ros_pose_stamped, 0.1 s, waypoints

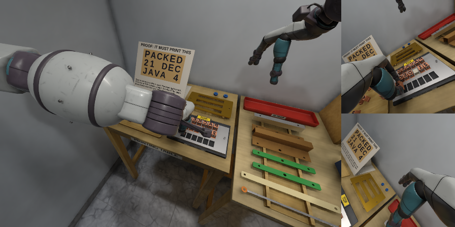R 685 -369 254, 0 0 -100, 100 0 0, 119, tips 21 -14 152, 30 130 154, 6 130 154. L 567 -72 77, 10 -5 -99, -93 36 -11, 4, tips 22 -41 153, 24 -75 155, 9 -56 78. Base. Head -3 46. Camera 243 -4 490, 70 -3 -72, -5 -100 0
right_pose: {position: {x: 0.6849, y: -0.3691, z: 0.2538}, orientation: {x: -0.707, y: -0.707, z: 0.001, w: 0.001}}
right_gripper: {position: 0.1190}
right_thumb: {thumb_x: 0.0213, thumb_y: -0.0135, thumb_z: 0.1519}
right_index: {index_x: 0.0299, index_y: 0.1296, index_z: 0.1536}
right_middle: {middle_x: 0.0057, middle_y: 0.1302, middle_z: 0.1545}
left_pose: {position: {x: 0.5672, y: -0.0720, z: 0.0768}, orientation: {x: -0.563, y: 0.825, z: -0.048, w: 0.028}}
left_gripper: {position: 0.0044}
left_thumb: {thumb_x: 0.0219, thumb_y: -0.0407, thumb_z: 0.1528}
left_index: {index_x: 0.0237, index_y: -0.0753, index_z: 0.1548}
left_middle: {middle_x: 0.0090, middle_y: -0.0557, middle_z: 0.0785}
base: {forward: 0.0000, left: 0.0000, turn_left: 0.000}
head: {pan: -0.050, tilt: 0.800}

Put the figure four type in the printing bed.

right_pose: {position: {x: 0.6846, y: -0.3688, z: 0.2532}, orientation: {x: -0.707, y: -0.707, z: 0.000, w: 0.000}}
right_thumb: {thumb_x: 0.0213, thumb_y: -0.0134, thumb_z: 0.1520}
right_index: {index_x: 0.0300, index_y: 0.1295, index_z: 0.1536}
left_pose: {position: {x: 0.5691, y: -0.0741, z: 0.0728}, orientation: {x: -0.562, y: 0.826, z: -0.034, w: 0.032}}
left_gripper: {position: 0.0000}
left_thumb: {thumb_x: 0.0240, thumb_y: -0.0536, thumb_z: 0.1489}
left_index: {index_x: 0.0256, index_y: -0.0628, index_z: 0.1511}
left_middle: {middle_x: 0.0090, middle_y: -0.0557, middle_z: 0.0784}
base: {forward: 0.0002, left: 0.0001, turn_left: 0.000}
head: {pan: -0.053, tilt: 0.798}
